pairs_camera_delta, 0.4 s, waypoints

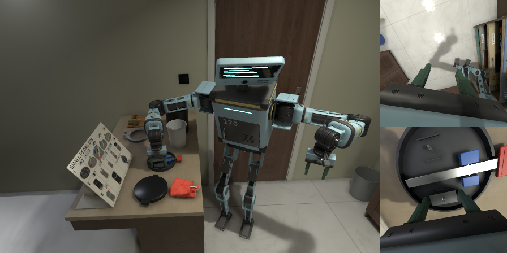R -189 232 1347, 5 88 48, 99 -9 7, 70. L 579 222 1035, 4 87 50, -87 -22 45, 60. Base. Camera 1773, -5 -87 -50

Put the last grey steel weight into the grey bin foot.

R: position x=+0 y=-14 z=-7 rotation rx=-0.2 ry=+0.1 rz=+0.3 grip=+5 | L: position x=+0 y=+0 z=+0 | base forward=+0 left=+0 turn_left=+0.0
